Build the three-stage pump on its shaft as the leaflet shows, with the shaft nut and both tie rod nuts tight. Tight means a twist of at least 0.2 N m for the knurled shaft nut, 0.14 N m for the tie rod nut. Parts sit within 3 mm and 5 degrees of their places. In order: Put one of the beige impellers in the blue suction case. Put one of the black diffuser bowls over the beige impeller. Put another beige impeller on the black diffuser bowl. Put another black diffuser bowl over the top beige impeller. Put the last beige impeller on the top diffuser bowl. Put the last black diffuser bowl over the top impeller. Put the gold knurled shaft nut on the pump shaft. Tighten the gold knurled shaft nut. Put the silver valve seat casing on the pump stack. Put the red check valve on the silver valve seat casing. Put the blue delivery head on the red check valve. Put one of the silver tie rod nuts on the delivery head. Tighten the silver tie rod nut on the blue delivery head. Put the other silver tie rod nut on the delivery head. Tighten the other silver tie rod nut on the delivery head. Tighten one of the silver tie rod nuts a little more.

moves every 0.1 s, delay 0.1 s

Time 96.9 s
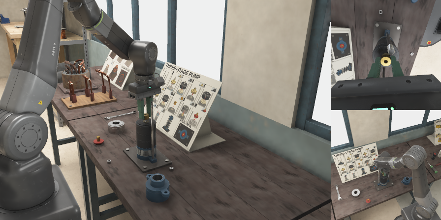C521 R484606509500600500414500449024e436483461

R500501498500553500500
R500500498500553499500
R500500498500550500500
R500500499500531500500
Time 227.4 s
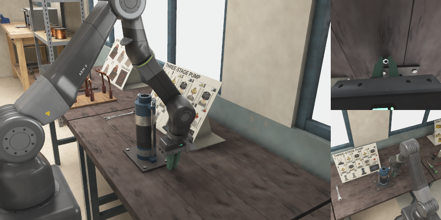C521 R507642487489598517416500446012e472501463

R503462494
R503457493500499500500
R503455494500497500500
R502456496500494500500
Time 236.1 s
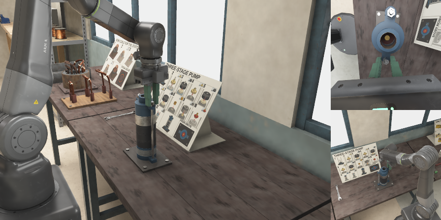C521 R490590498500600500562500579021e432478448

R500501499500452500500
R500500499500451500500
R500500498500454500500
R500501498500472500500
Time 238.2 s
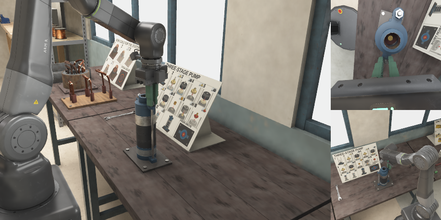C521 R490590498500600500579500562012e433478448

R500501499500552500500
R500501499500552500500
R500501499500552500500
R500501499500552500500
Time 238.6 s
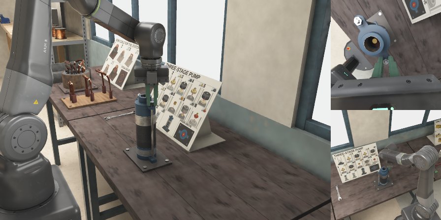C521 R490590498500600500599500487012e432478448

R501501499500552500500
R501501499500553500500
R501501499500553500500
R501501499500552500500
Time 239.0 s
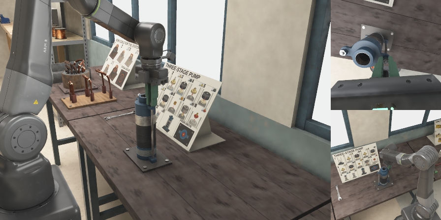C521 R490590498500600500559500419012e433478449

R501501499500552500500
R501501498500552500500
R501501498500552499500
R501501498500552499500
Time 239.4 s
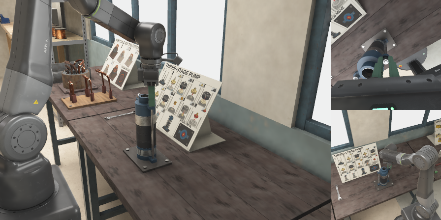C521 R490590498500600500482500402012e433478449

R501501498500552500500
R501501498500553500500
R501501498500553499500
R501501498500552499500
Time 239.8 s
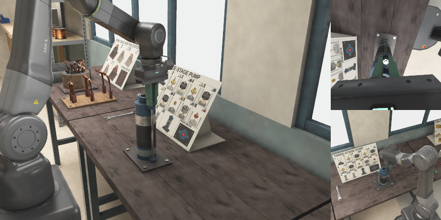C521 R490590498500600500417500445012e433478449

R501501498500552500500
R501501498500552500500
R500501498500548500500
R500501498500530500500
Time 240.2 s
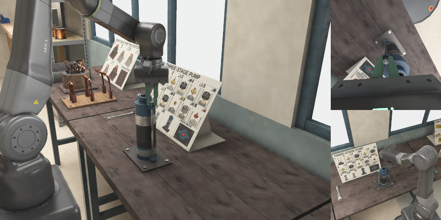C521 R490590498500600500402500519012e433478449

hold
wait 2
R500501498500500500514
R500501498500500500509
hold
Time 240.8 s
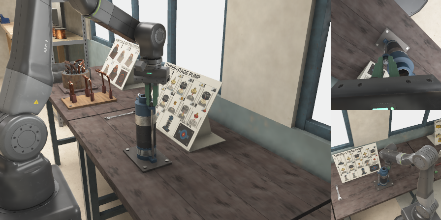C521 R490590498500600500404500528012e433478449

hold
hold
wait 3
R500501498500478500500
R500501498500456500500
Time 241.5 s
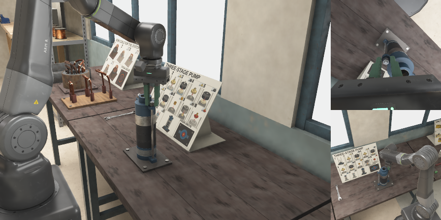C521 R490590498500600500403500523021e433478449

R500500498500448500500
R500500499500448500500
R500500499500448500500
R501501498500448500500
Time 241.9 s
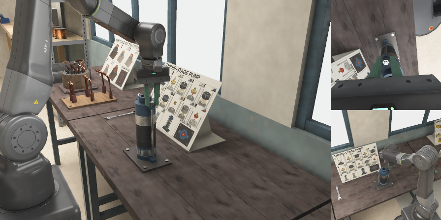C521 R490590498500600500415500447021e433478449

R501501498501448500500
R500501499501448500500
R500500499500448500500
R500500498499447500500
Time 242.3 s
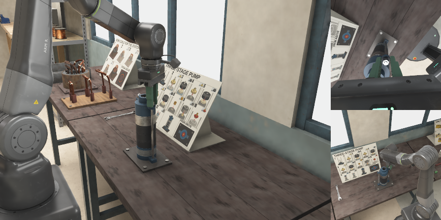C521 R490590498500600500479500402021e433478449

R500501498500447500500
R500501499500448500500
R500500499500448500500
R500500499500448500500
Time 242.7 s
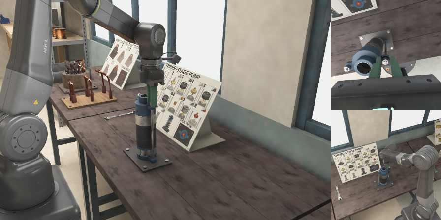C521 R490590498500600500556500417021e432478449

R500501498500448500500
R500501498500448500500
R500501498500448500500
R500500499500448500500
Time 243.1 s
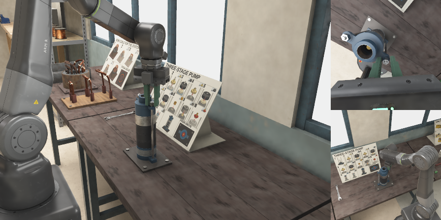C521 R490590498500600500599500483021e433478449

R500500499500448500500
R500500499500448500500
R500501498500448500500
R500501498500448500500
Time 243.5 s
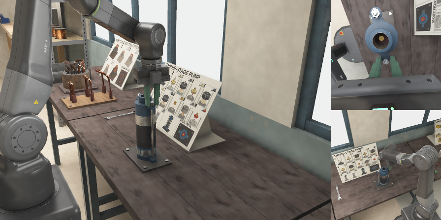C521 R490590498500600500581500559021e433478449

R500501499500447500500
R500500499500447500500
R500500499500448500500
R500500499501452500500
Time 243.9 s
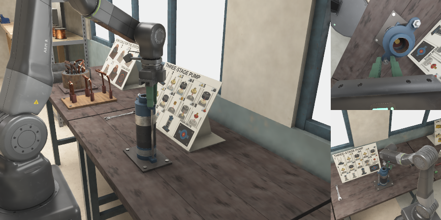C521 R490590498500600499513501599021e433478449

R500501499501470500500
R500501498500490500500
hold
R500500499500500500479
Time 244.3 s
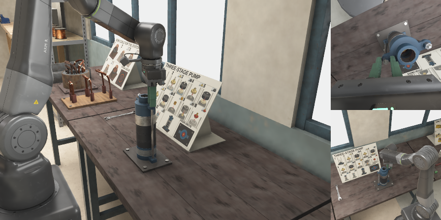C521 R490590498500600500476500597021e433478449

hold
hold
R500501498
hold
hold
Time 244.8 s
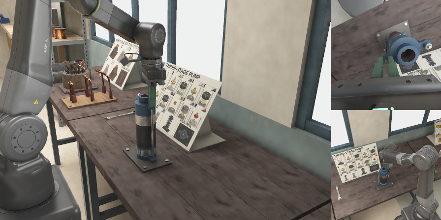C521 R490590498500600500476500597012e433478449

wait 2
R500501499500523500500
R500501499500545500500
R501501499500551500500
R501501499500552500500
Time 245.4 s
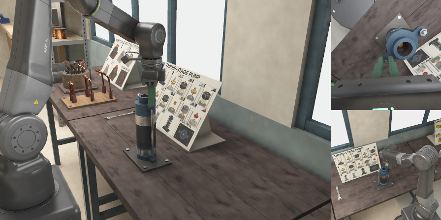C521 R490590498500600500529500596012e433478449

R501501499500552500500
R500501499500552500500
R500501499500553500500
R500501499500552500500
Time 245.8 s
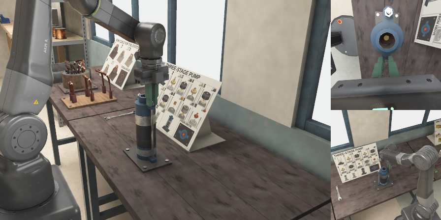C521 R490590498500600500589500545012e433478449

R500501498500552500500
R500501498500552500500
R500501498500552500500
R500501498500552500500
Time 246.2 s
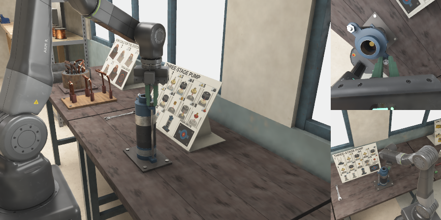C521 R490590498500600500594500467012e433478449

R500501498500552500500
R500501498500552500500
R500501498500553500500
R500501499500553500500
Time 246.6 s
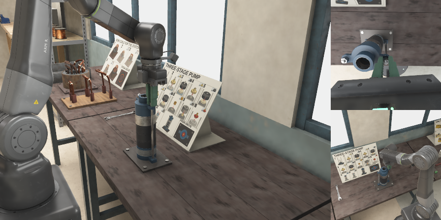C521 R490590498500600500541500409012e433478449

R500501499500552500500
R500501499500552500500
R500501498500552500500
R500501498500552500500
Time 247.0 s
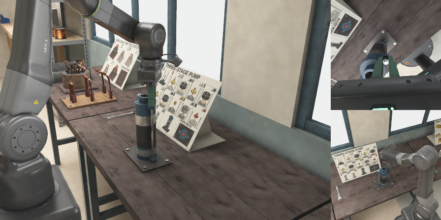C521 R490590498500600500463500407012e433478449

R500501498500552500500
R500501498500552500500
R500501498500552500500
R500501498500552500500
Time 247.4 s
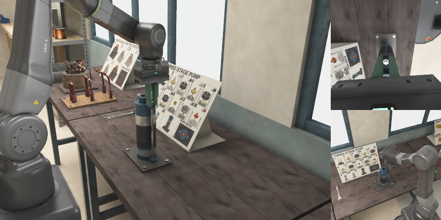C521 R490590498500600500407500462012e433478449

R500501498500552500500
R500501498500549500500
R500501498500530500500
R500501498500510500500
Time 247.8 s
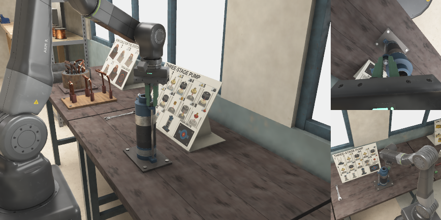C521 R490590498500600500404500527012e433478449

hold
hold
R500501498500500500514
R500501498500500500509
hold
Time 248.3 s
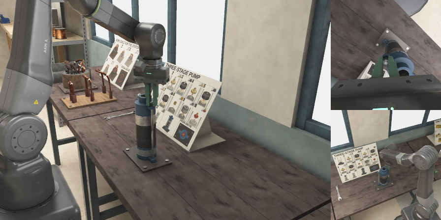C521 R490590498500600500404500528014e433478449

hold
hold
hold
hold
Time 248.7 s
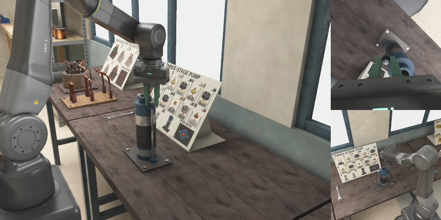C521 R490590498500600500404500528021e433478449

hold
R501500499500477500500
R501500499500455500500
R500501499500449500500
R500501498500448500500
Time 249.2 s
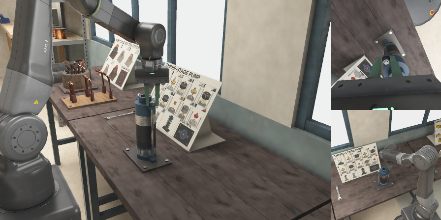C521 R490590498500600500403500475021e433478449

R500501498500448500500
R500501498500448500500
R500500499500448500500
R500500499500448500500
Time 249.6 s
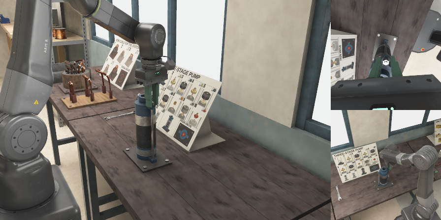C521 R490590498500600500451500413021e433478449

R500500499500447500500
R500501498500447500500
R500501498500448501500
R499500499500448501500
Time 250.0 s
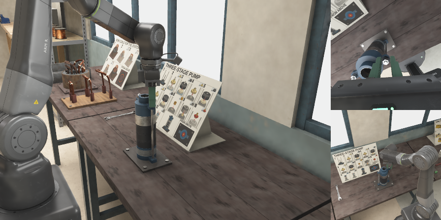C521 R490590498500600500529500404021e433478449

R500500499500448500500
R500501498500448500500
R500501498500448500500
R500500499500448500500
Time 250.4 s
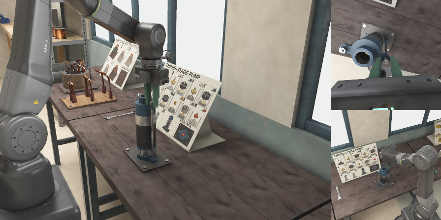C521 R490590498500600500589500455021e433478449

R500500499500448500500
R500501499500448500500
R501501498500448500500
R501501498500448500500
